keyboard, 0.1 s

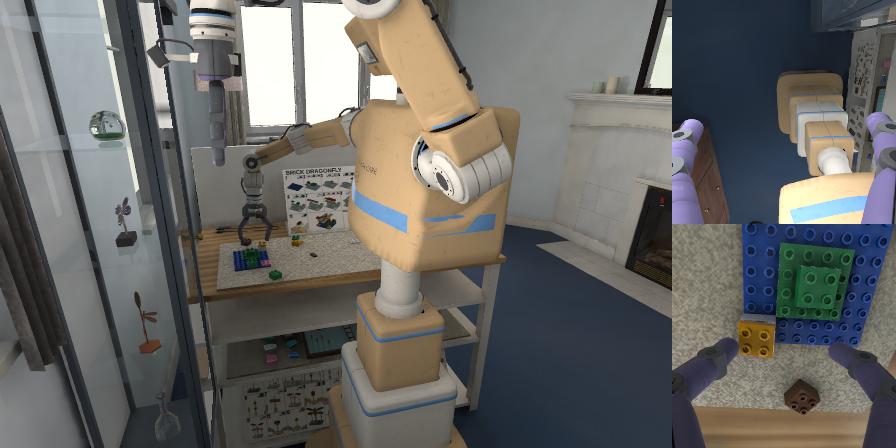R -316 574 1361, -5 100 -2, -95 -6 -32, 72, tips 0 -44 146, 0 44 147. L -177 95 586, -4 100 -1, -24 0 97, 126, tips 0 75 146, 0 -74 147. Base. Camera 641, 0 35 94, 100 1 0

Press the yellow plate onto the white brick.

R> r4 x1
